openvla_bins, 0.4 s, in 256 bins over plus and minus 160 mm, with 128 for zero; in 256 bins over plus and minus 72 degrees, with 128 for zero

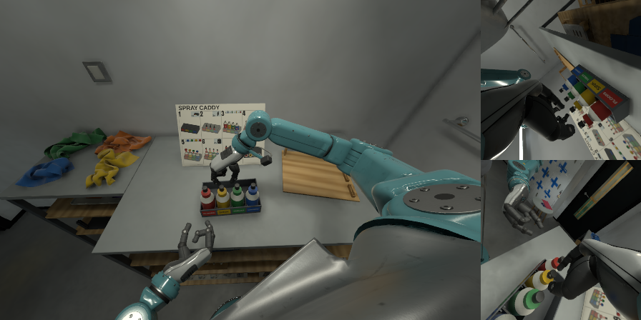R -50 71 545, 0 71 70, -98 14 -13, 16, tips 15 25 124, 15 68 125, 6 44 72. L -124 194 477, -15 -63 76, -99 11 -11, 23, tips 15 -20 124, 15 -74 125, 6 -44 74. Base. Head -32 45. Camera 616, 0 -71 -70

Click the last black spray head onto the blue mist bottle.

189 123 129 128 128 128 41 128 128 128 128 128 128 129 127 129 128 128 128 128 128 128 62 128 128 128 128 128 128 128 128 128 128 128 128 128 128
